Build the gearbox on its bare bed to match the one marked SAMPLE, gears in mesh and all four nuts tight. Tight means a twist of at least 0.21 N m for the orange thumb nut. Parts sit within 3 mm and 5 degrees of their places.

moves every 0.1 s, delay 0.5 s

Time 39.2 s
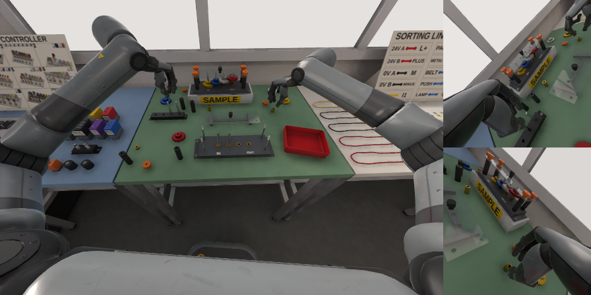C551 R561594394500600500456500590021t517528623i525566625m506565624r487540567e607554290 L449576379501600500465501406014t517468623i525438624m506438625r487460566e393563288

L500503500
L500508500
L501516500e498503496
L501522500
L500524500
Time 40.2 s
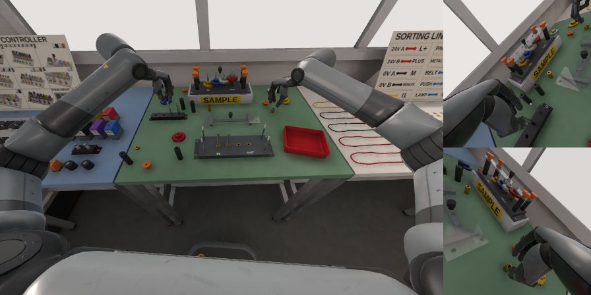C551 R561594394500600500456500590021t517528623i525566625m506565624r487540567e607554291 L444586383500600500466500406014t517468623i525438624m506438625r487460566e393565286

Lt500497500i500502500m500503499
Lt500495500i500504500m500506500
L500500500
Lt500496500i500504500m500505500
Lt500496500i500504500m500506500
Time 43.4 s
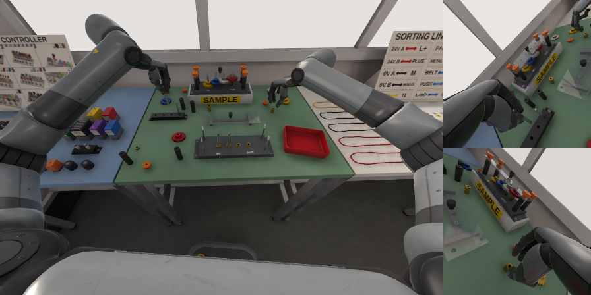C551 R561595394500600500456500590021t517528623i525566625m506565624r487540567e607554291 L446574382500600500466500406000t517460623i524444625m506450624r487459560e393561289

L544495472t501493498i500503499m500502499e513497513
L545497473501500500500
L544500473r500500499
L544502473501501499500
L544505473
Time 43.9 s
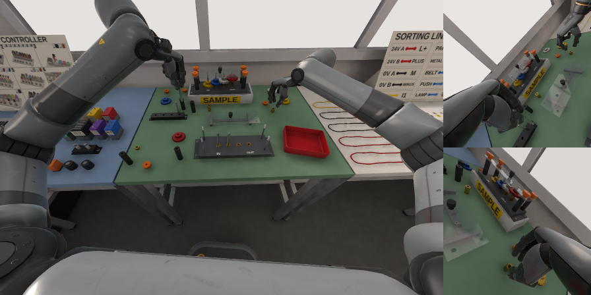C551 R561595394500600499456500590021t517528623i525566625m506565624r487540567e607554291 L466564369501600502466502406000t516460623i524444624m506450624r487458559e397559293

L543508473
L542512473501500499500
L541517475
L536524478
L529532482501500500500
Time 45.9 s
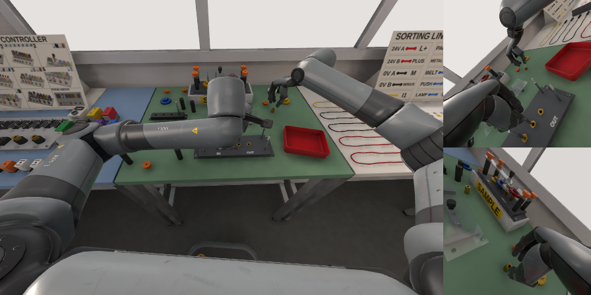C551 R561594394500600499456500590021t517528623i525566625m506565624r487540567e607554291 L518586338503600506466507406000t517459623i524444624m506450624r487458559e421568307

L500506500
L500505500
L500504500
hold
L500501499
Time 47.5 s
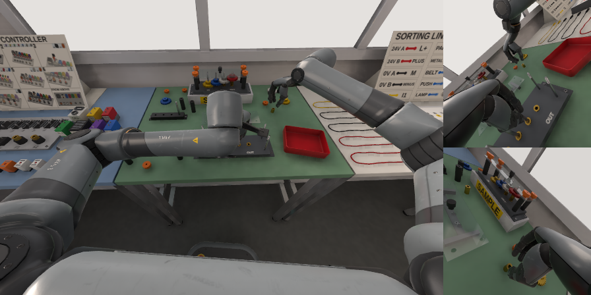C551 R561594394500600500456500590021t517528623i525566625m506565624r487540567e607554291 L518593338504600506466507406000t517460623i524443625m506449624r487459560e420571305

hold
hold
L500496500
L500488500
L500479499
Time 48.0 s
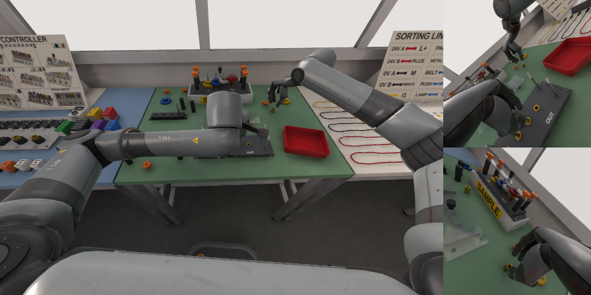C551 R561594394500600500456500590021t517528623i525566625m506565624r487540567e607554291 L518593338504600506466507406015t517469624i525438625m506437625r487460567e419571305

L500471499
L494470504
L485476511
L473483519499500501500
L462487526e473489489
L456490531498500500500
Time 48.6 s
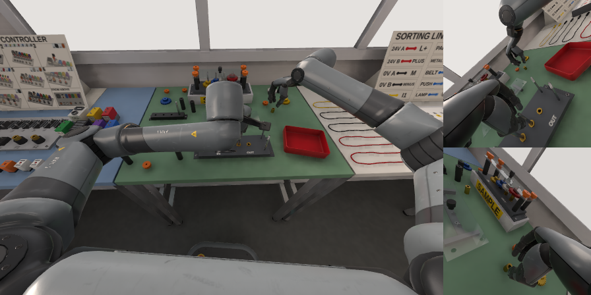C551 R561594394500600499456500590021t517528623i525566625m506565624r487540567e607554290 L518586338504600506466507406014t517469624i525438625m506438625r487460567e420569306

L455493532
L455495532499500501500
L455497532
L455498532499499501500
L454499532499499501500
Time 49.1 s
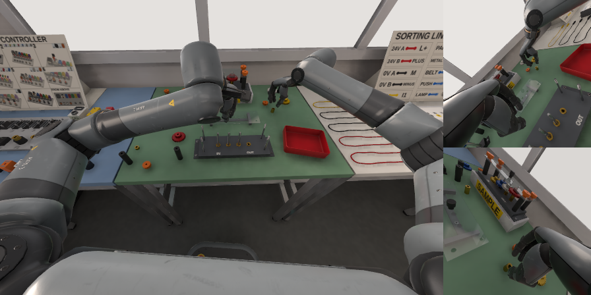C551 R561594394500600500456500590021t517528623i525566625m506565624r487540567e607554290 L504576347503600505466506406014t517469624i525438625m506438625r487460567e413564304

L455501532499500501500
L455503532
L457505530499500501500
L462507527
L471509520
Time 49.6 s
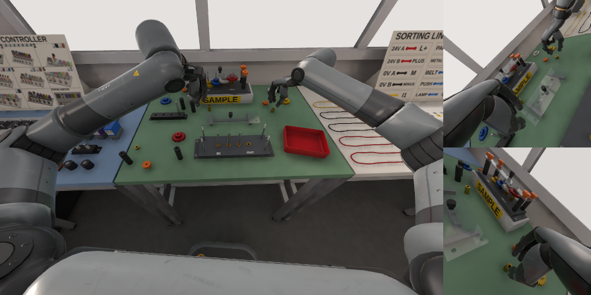C551 R561594394500600500456500590021t517528623i525566625m506565624r487540567e607554291 L479574365502600502466503406014t517469624i525438625m506438625r487460567e400561296

L483510512
L492508505
hold
L500500500
hold
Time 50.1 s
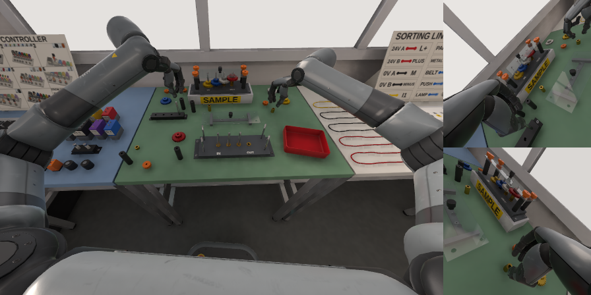C551 R561594394500600500456500590021t517528623i525566625m506565624r487540567e607554290 L456577381500600500466500406014t517469624i525438625m506438625r487460567e396560291

hold
L501503500
L501508500e499500499
L500517500
L500523500
L500524500
L500521500
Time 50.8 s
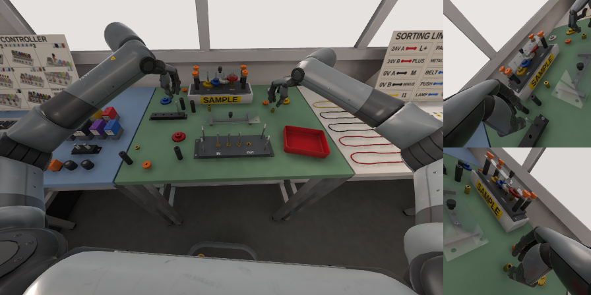C551 R561594394500600500456500590021t517528623i525566625m506565624r487540567e607554291 L453579383500600500466500406014t517469624i525438625m506438625r487460567e395560290

L500515500500500501500
L500509500
L500504500
hold
hold
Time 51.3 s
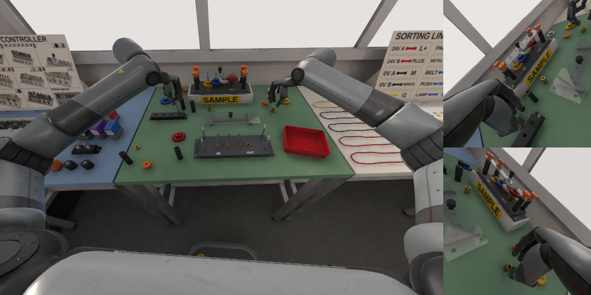C551 R561594394500600499456500590021t517528623i525566625m506565624r487540567e607554290 L453590383500600500466500406014t517469624i525438625m506438625r487460567e394564288

Lt500495500i500502500m500503500
Lt500493500i500505500m500505500
Lm500505500
Lt500494500i500505500m500506500
Lt500494500i500505500m500506500
Li500505500m500506500
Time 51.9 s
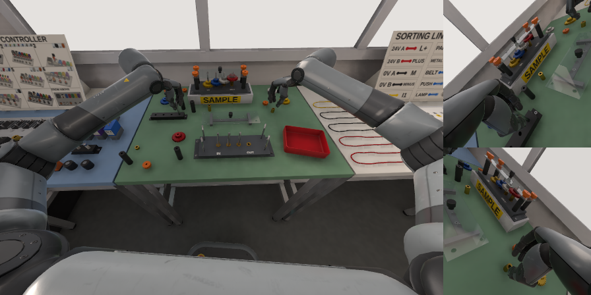C551 R561594394500600500456500590021t517528623i525566625m506565624r487540567e607554291 L453593383500600500466500406014t517469624i525438625m506438625r487460567e394565288

Lt500496499i500501500m500501499
Lt501492497i500502499m500502498r500500499
Lt501490496i500503498m500503497r500500497
Li500504498
Lt501491497i500506498m500505498r500500497
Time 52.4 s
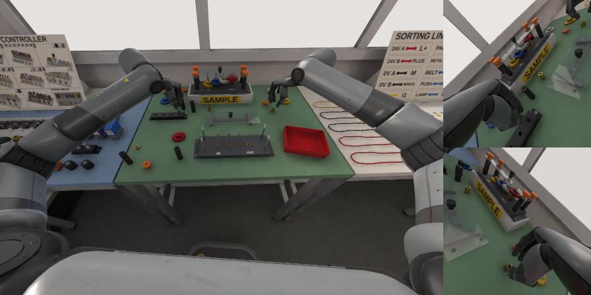C551 R561594394500600500456500590021t517528623i525566625m506565624r487540567e607554291 L453593383500600500466500406000t517461624i524443625m506445625r487460567e394565288

Lt501493498i500505499m500504499r500500497
Lt501494499m500502500r500500497
Lr500500497
Lt501494498r500499498
hold
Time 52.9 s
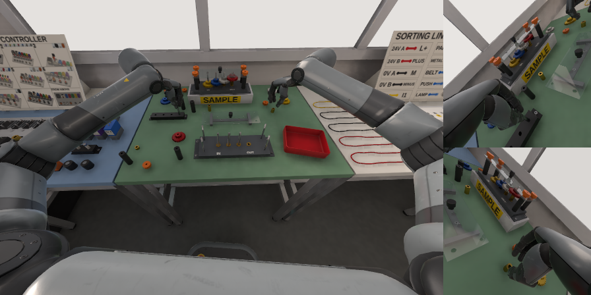C551 R561594394500600499456500590021t517528623i525566625m506565624r487540567e607554290 L453593383500600500466500406000t517458623i524443625m506446624r487460564e394565288

hold
L499499499
L499498498
L499492498
L500484499
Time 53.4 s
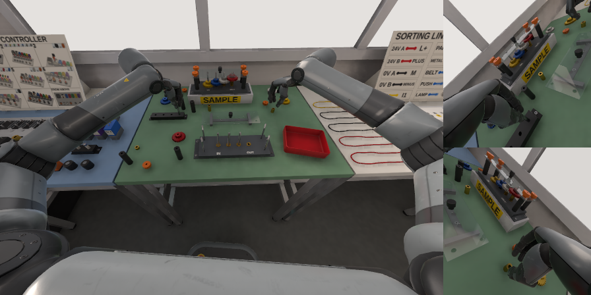C551 R561594394500600500456500590021t517528623i525566625m506565624r487540567e607554291 L453593383500600500466500406000t517458624i524443625m506448624r487459560e394565288

L500475500
L502470498
L511472493
L521479487500500499500
L533483480501500499500
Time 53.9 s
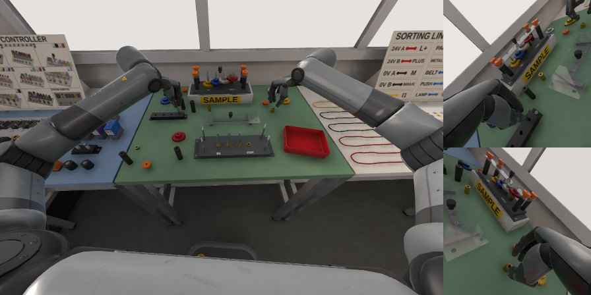C551 R561594394500600499456500590021t517528623i525566625m506565624r487540567e607554290 L453591382500600500466500406000t517458624i524443625m506448624r487459560e394565288

L541485475
L545487472501500500500e509497510
L545489472501500500500t501493498m500502499r500499499
L545491472502500499500r500499498
L546492472t501492498i500506498m500503499
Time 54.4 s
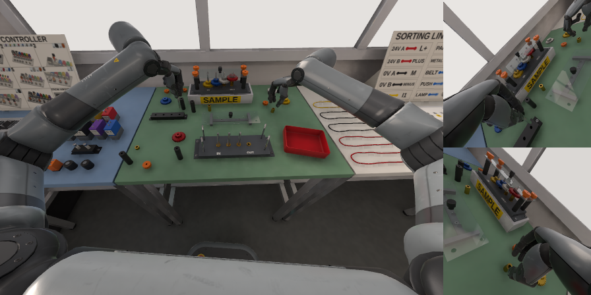C551 R561594394500600499456500590021t517528623i525566625m506565624r487540567e607554291 L459578379500600501466501406000t517458624i524443625m506448624r487459560e395560291

L546493472501500499500t501492497r500500498
L546494472
L546495471501501500500t501492497m500502499
L546496472502501499500
L546497472502500499500
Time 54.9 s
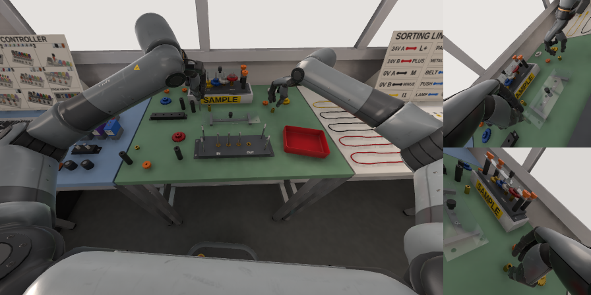C551 R561594394500600499456500590021t517528623i525566625m506565624r487540567e607554291 L484571364501600504466504406000t517457624i524443625m506448624r487458558e401560297

L544499472
L540503475501500499500e532495512
L534507479502500499500
L521514487
L510522494
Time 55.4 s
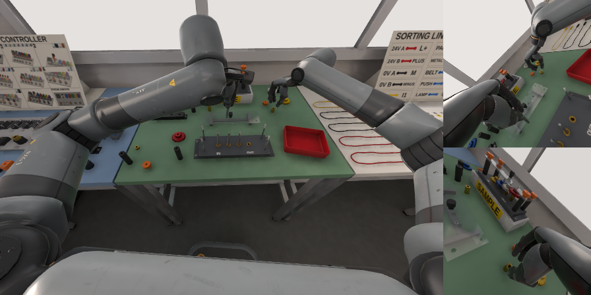C551 R561594394500600499456500590021t517528623i525566625m506565624r487540567e607554291 L510568349503600507466507406000t517456623i524444625m506450623r487458557e416559307

L503529498t501495498r500499500
L500532500t501496499m500501500r500500501
L499527500
L499519500i500504499r500501502
L500509500
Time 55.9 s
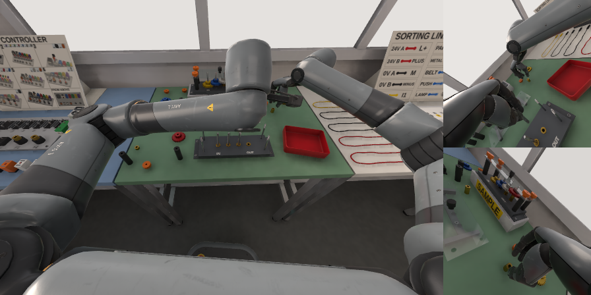C551 R561594394500600500456500590021t517528623i525566625m506565624r487540567e607554291 L527573338503600509467510406000t517455623i524444625m506450623r487458557e431559313

L500503500
hold
hold
L499500499496500496500
L498501499492501493500
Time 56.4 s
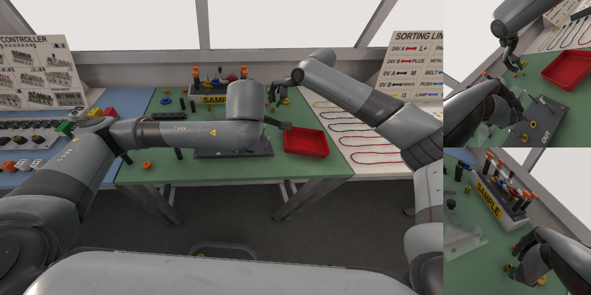C551 R561594394500600500456500590021t517528623i525566625m506565624r487540567e607554291 L527586338504600509466509406000t517456623i524444625m506450624r487458558e429566311

L497502500494501495500
L498503500498500498500
L500505499
L501506499
L500507500
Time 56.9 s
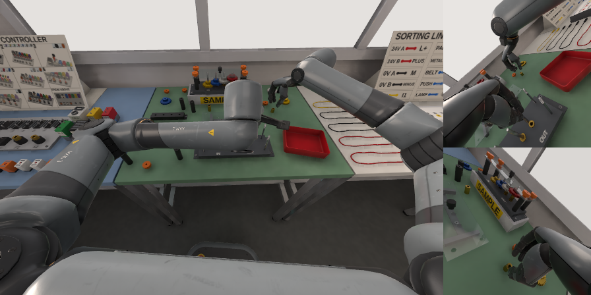C551 R561594394500600500456500590021t517528623i525566625m506565624r487540567e607554291 L527587337509600503466506406000t517456623i524444625m506450624r487458559e427568309

L500507500e499499500
L500506500
L500504500
L500504500
L500503500
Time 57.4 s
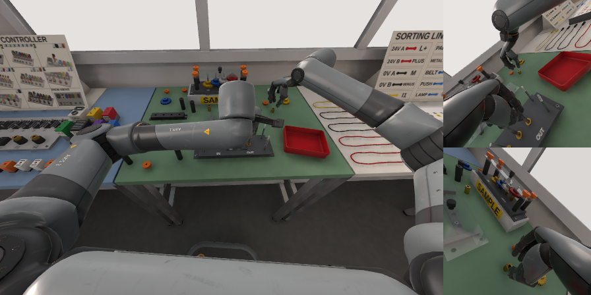C551 R561594394500600500456500590021t517528623i525566625m506565624r487540567e607554291 L527589337511599501466504406000t517456623i524444625m506450624r487458559e426570308

hold
hold
hold
Lt501496499m500499500r500500501
L499500500t500503500i500500499m500494501r500501504
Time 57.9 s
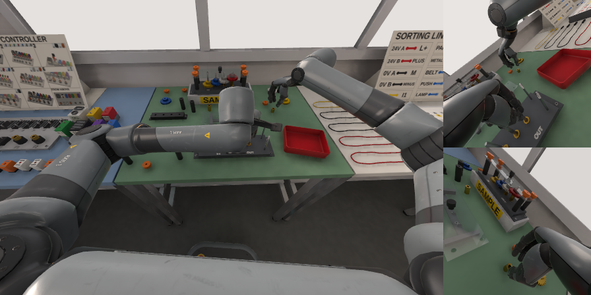C551 R561594394500600500456500590021t517528623i525566625m506565624r487540567e607554291 L527592337511599501466504406000t517456623i524444625m506450624r487458559e425570308

L499501500t500510500i501494500m500489501r500501506
Lt500512500i501493500m500489501r500500506
Li500495499m500490501r500501504
Lm500491501
Li500498499m500493501
Li500499500m500498500
Li500501500m500502500
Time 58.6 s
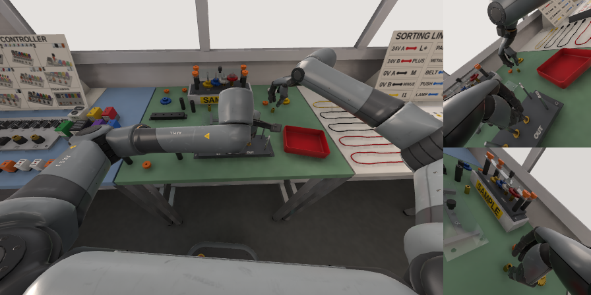C551 R561594394500600500456500590021t517528623i525566625m506565624r487540567e607554291 L527592337511599501466504406000t517458623i524442625m506447624r487459562e425570308

hold
L500496500
L501489500m500501500
L501481499
L500473499
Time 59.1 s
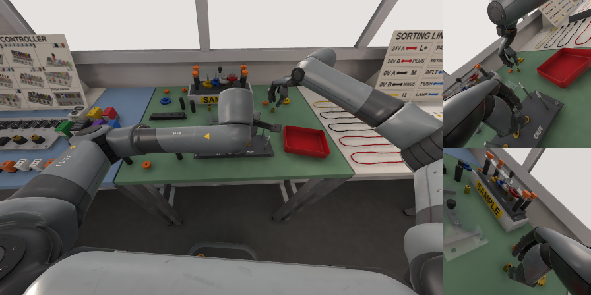C551 R561594394500600499456500590021t517528623i525566625m506565624r487540567e607554290 L527593337511599501466504406016t517468623i525436624m506435625r487460566e425570308

L496473502t500504500i500497500m500497500
L489479506
L478487513500501501500
L466492520500502501500
L458496522500503501500
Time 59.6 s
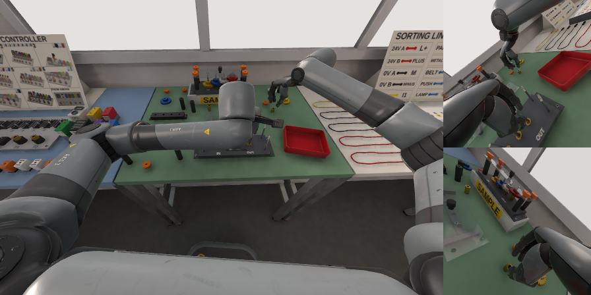C551 R561594394500600499456500590021t517528623i525566625m506565624r487540567e607554290 L527588337511599501466505406014t517468623i525438624m506438624r487460566e426568309

L454498521500503501500e461495481
L452500519500503502500
L451501516
L450502513500502501500
L449503510500503502500
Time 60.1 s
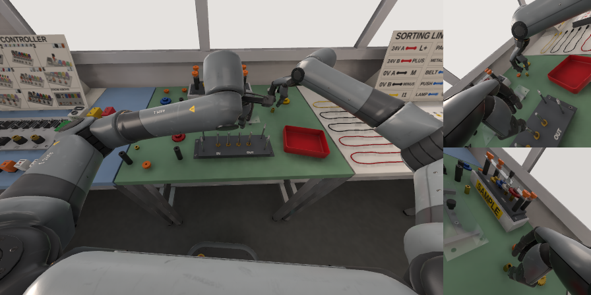C551 R561594394500600500456500590021t517528623i525566625m506565624r487540567e607554291 L518578343510599501465504406021t517472623i525435624m506435625r487460566e420565307

L449505506500503502500
L449505503500503501500
L449506499500503502500
L449507495499502502500
L449508492499502502500
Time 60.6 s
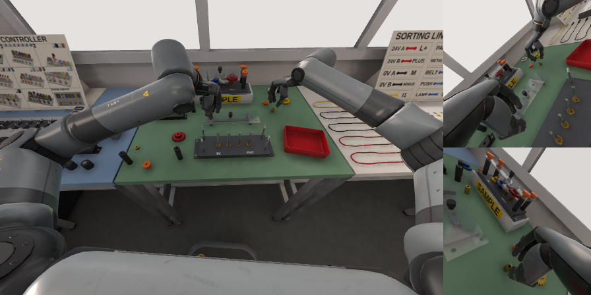C551 R561594394500600499456500590021t517528623i525566625m506565624r487540567e607554290 L491578352508600501460504408021t517472623i525435624m506435625r487460566e399563294

L450508490500502501500
L454508488500502501500e483468453
L460508486500502502500e490464459
L466509486500502502500e494487467
L466512484499502501500e495521471
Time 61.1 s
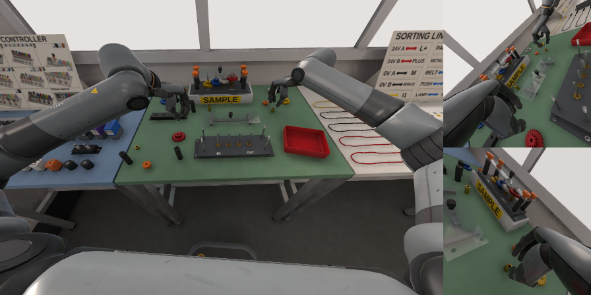C551 R561594394500600499456500590021t517528623i525566625m506565624r487540567e607554290 L463582353504600500455502411021t517472623i525435624m506435625r487460566e383558274

L460516481499502501500e496540465
L459519480499502502500
L465520481
R500500500 L477518486
L489515493499500501500
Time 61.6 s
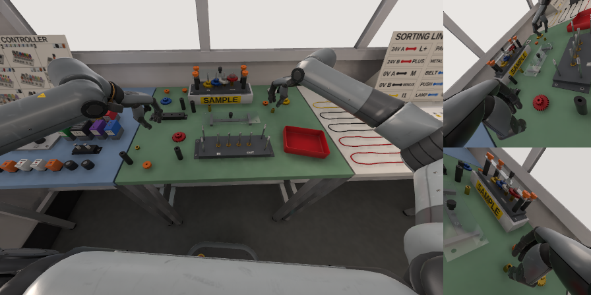C551 R561594394500600500456500590021t517528623i525566625m506565624r487540567e607554291 L440587346502600501451502413021t517472623i525435624m506435625r487460566e375545251

R501500500 L497509498
hold
hold
L500500500
hold
